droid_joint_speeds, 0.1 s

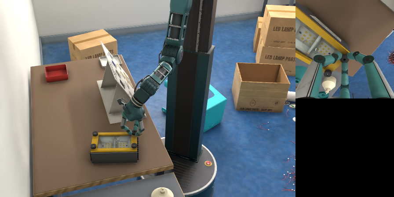R joints -1 13 80 -33 -69 -123, 493 -52 98, -1 0 -100, -63 78 1, 18, tips 0 -17 152, 14 8 152, -16 9 152. Torso joints 844. Base. Camera 1525 489 1117, -74 -34 -58, -42 91 0

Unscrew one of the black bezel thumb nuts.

[0.29, -0.17, 0.22, 1.19, 0.62, -2.04, 0.98, 0.000, 0.000, 0.000, 0.000, 0.000, 0.000, 0.000, 0.000, 0.000, 0.000, 0.000, 0.000, 0.00]
